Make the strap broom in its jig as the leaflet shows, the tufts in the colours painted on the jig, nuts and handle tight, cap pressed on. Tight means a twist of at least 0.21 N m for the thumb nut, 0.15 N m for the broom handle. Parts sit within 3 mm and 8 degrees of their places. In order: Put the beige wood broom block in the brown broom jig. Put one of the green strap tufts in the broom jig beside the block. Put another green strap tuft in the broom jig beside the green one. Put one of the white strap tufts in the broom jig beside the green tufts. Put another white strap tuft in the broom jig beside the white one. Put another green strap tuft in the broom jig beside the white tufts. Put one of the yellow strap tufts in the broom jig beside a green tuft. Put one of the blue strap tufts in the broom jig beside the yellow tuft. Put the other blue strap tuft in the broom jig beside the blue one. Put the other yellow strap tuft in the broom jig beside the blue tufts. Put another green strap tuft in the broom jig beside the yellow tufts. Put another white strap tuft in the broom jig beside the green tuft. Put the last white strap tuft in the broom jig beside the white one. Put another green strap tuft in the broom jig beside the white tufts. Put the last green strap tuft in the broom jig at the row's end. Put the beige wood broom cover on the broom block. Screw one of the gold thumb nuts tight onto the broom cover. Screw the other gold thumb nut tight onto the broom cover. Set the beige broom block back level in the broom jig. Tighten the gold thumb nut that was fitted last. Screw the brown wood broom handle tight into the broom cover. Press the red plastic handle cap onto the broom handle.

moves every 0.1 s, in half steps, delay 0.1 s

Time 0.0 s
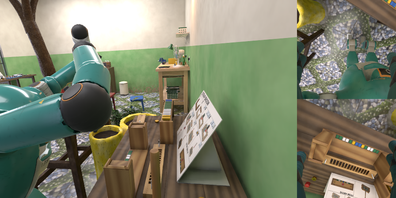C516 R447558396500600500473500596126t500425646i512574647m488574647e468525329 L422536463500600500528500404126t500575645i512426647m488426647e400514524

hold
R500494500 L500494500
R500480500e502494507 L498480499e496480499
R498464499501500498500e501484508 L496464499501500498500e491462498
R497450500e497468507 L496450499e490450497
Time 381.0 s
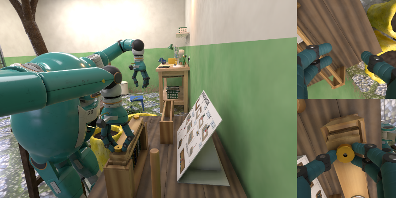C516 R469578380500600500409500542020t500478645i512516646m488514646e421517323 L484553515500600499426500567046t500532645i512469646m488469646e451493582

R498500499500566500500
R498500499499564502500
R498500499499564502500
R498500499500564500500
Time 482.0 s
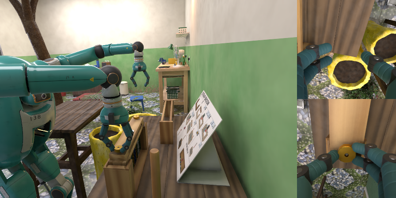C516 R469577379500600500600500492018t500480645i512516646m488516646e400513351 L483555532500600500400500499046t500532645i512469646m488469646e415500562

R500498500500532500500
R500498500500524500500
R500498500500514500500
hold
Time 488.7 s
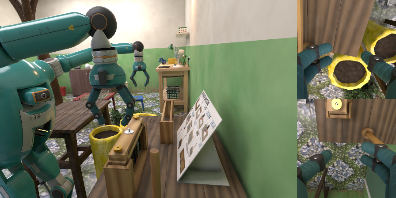C516 R473543357501600500600499498046t500468645i512531646m488531646e399498355 L483555532501600500400501499046t500532645i512469646m488469646e415499562

R501492486500476500500
R502494494500488500500
hold
R500500500
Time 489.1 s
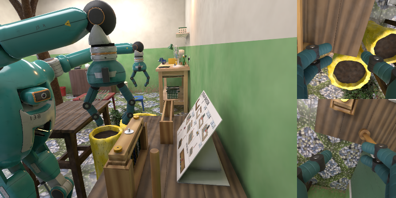C516 R473541354500600500598500519046t500468645i512531646m488531646e400498357 L483555532500600500400500499046t500532645i512469646m488469646e415499562

hold
hold
R498500499
R494500498 L498500499 B502500502
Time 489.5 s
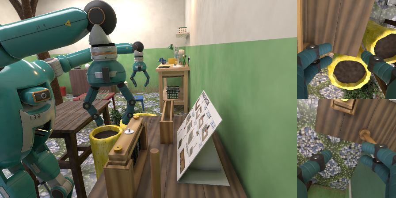C516 R473541354500600500598500519046t500468645i512531646m488531646e400498357 L483555532500600500400500499046t500532645i512469646m488469646e415499562

R491500498500502500500 L498500496 B503499503
R490500497 L499500494500502500500 B504498504
R485502493500502500500 L498500493 B505498505
R481500492500502500500 L496498492500502500500 B506498506
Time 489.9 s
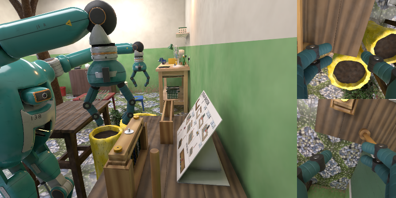C516 R473541354500600500598500519046t500468645i512531646m488531646e400498354 L483555532500600500400500499046t500532645i512469646m488469646e415499562

R477500494500504500500 L496500492500504500500 B506498507
R475500493500504500500 L496502492 B507498508
R470500489500504500500 L495500491500504500500 B508497510
R468500489500504500500 L494500488500504500500 B510496511
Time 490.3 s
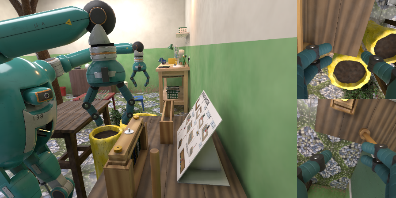C516 R473541354500600500598500518046t500468645i512531646m488531646e400498345 L483555532500600500400500499046t500532645i512469646m488469646e415499563

R466500488500504500500 L494500485500504500500 B511496511
R464500487502504501500 L494500485500504500500 B511496512
R462500487502506501500e466492465 L493500487499506502500 B511496513
R456500488500506500500 L490500487499506502500 B512496514
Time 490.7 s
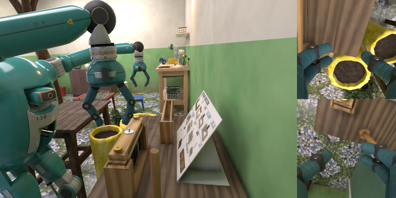C516 R473541354500600500598500518046t500468645i512531646m488531646e401497337 L483555532500600500400500499046t500532645i512469646m488469646e415499563

R454500486500506500500 L491500485500506500500 B514496514
R456500485502506501500 L494500482500506500500 B514495515
R454502484502506501500 L494500482500506500500 B515495516
R450500483500506500500 L489500481500506500500 B515495517
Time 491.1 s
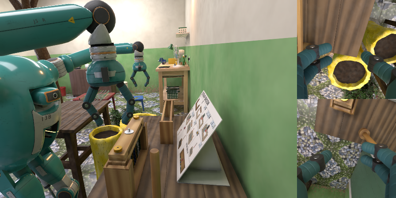C516 R473542354501600500598499518046t500468645i512531646m488531646e403496329 L484555532500600500400500499046t500532645i512469646m488469646e416499564

R448498484500506500500 L489498481500506500500 B515495517
R447500486500506503500 L489500481500508500500 B515494517
R447500483500508503500 L489500481500508500500 B516494517
R447500480500508500500 L491500480500506500500 B516494517
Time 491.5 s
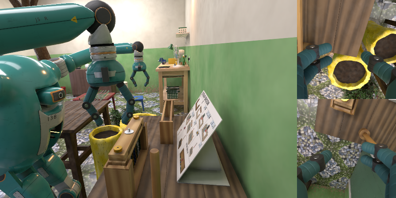C516 R473541354500600500598500519046t500468645i512531646m488531646e406496323 L483555532500600500400500499046t500532645i512469646m488469646e416499564

R447500483500508500500 L491500480500506500500 B516495518
R446500485502506501500 L489500481500508500500 B517495518
R446500485502506501500 L489500481499508502500 B517494518
R447500483500508500500 L491502480499508502500 B516494518
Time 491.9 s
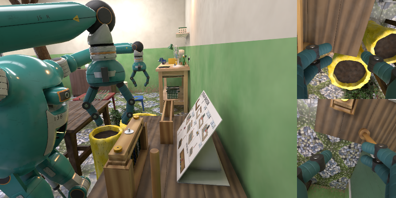C516 R473541354501600500598499519046t500468645i512531646m488531646e410495315 L483555532500600500400500499046t500532645i512469646m488469646e416498565

R445500482499508502500 L491500480500508500500 B516495518
R444498483499506502500 L488498483500506500500 B516495518
R447500486502506501500 L490500484500506500500 B516494517
R448500484502508501500 L491502480500506500500 B516494517
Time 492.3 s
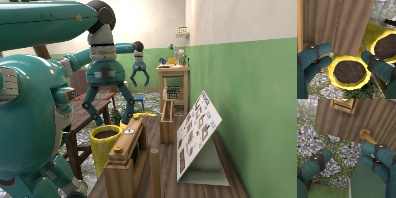C516 R473541354501600500598500519046t500468645i512531646m488531646e413495311 L483555532500600500400500499046t500532645i512469646m488469646e417498566

R451500481500508500500 L491500480500506500500 B515495517
R453500482500506500500 L491500482500506500500 B514495516
R452500487500506500500 L491500485500506500500e500492497 B514495515
R453500488502506501500 L491500482500506500500 B514495515
